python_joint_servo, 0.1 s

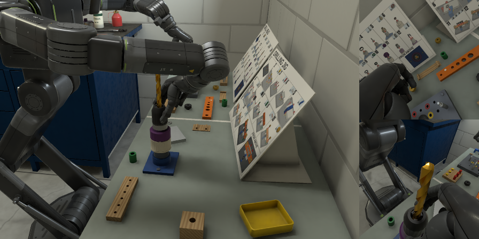R joints 86 36 -95 58 129 -106 -79, 438 -250 971, -44 -18 -88, -39 92 0, 52, tips 15 13 125, 24 81 126, 6 80 125, -10 40 66, -21 39 60. L joints 76 71 -81 126 51 -68 62, 432 273 971, 0 -1 -100, -100 0 0, 33, tips 15 -14 108, 16 -80 109, 6 -44 74, -10 -41 66, -22 -40 60. Torso joints 328. Base. Camera 595 -978 1334, -13 88 -46, 99 14 -1
right.servo_j([1.498, 0.633, -1.650, 1.017, 2.250, -1.847, -1.374])
right.gripper.move(0.052)
right.move_thumb(0.015, 0.013, 0.125)
right.move_index(0.024, 0.081, 0.126)
right.move_middle(0.006, 0.080, 0.125)
right.move_ring(-0.010, 0.040, 0.066)
right.move_little(-0.021, 0.039, 0.060)
left.servo_j([1.320, 1.235, -1.418, 2.205, 0.882, -1.191, 1.083])
left.gripper.move(0.033)
left.move_thumb(0.015, -0.014, 0.108)
left.move_index(0.016, -0.080, 0.109)
left.move_middle(0.006, -0.044, 0.074)
left.move_ring(-0.010, -0.041, 0.066)
left.move_little(-0.022, -0.040, 0.060)
torso.move(0.328)
base.move(0.000, 0.000, 0.000)

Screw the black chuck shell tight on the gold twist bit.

right.servo_j([1.498, 0.637, -1.649, 1.027, 2.250, -1.843, -1.368])
right.move_little(-0.021, 0.039, 0.059)
left.move_middle(0.006, -0.044, 0.075)
left.move_ring(-0.010, -0.041, 0.065)
left.move_little(-0.021, -0.040, 0.060)
